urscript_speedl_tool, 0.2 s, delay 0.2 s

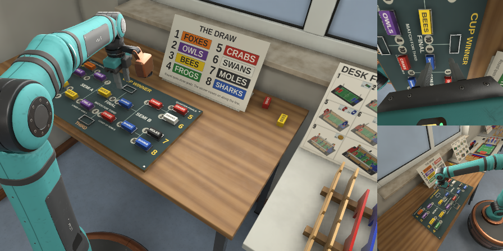R -247 658 882, 3 100 -1, 39 0 92, 42. Camera 1556, 0 71 70, 100 0 0

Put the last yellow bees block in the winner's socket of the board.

speedl(in_tool([-0.246, 0.001, -0.001, -0.03, -0.09, -0.56]), a=5)
rq_move(158)
